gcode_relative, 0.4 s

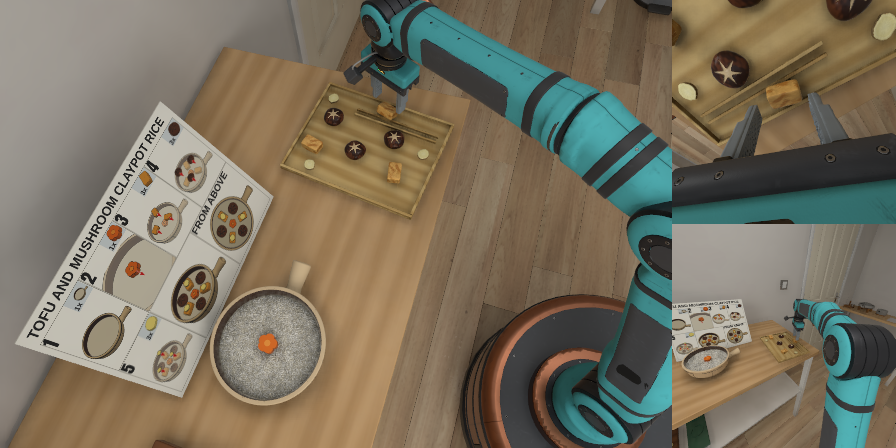R 646 -449 59, 0 0 -100, 87 -49 0, 54. Camera 528 192 898, 17 -37 -91, -97 -25 -8

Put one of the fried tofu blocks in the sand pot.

G91 G1 X1.1 Y0.2 Z-9.9 A-0.2 B0.2 C1.8 S54.3
